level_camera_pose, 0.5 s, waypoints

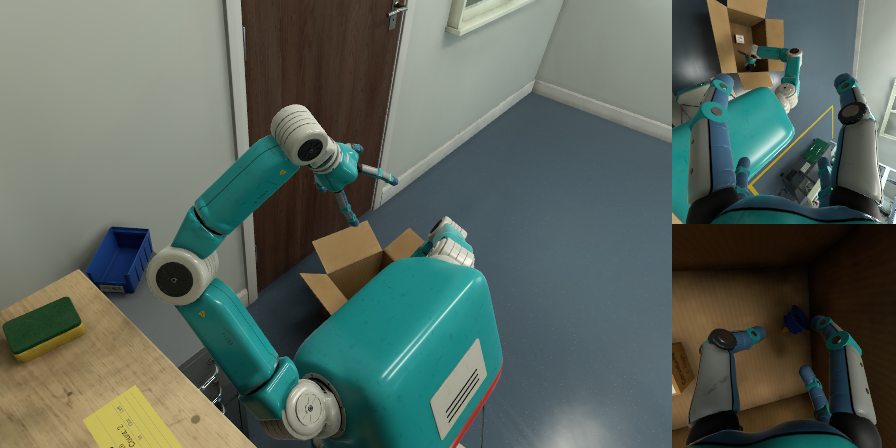R 351 1439 1033, 30 95 -10, -29 -1 -96, 56, tips 0 -35 123, 47 0 129, 0 35 123, -101 0 103. L 78 530 711, 49 74 46, 3 -54 84, 126, tips 0 73 123, 73 0 123, 0 -73 123, -73 0 123. Camera 1545, 5 66 75, 100 -7 0
R588860508530595490471499404056t500500500i500500500m500500500r500500500 L519633428549574546503446584126t500500500i500500500m500500500r500500500

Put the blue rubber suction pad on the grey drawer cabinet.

R592866506527596493474500403056i498500499r501500501 L519632428549574546503446584126
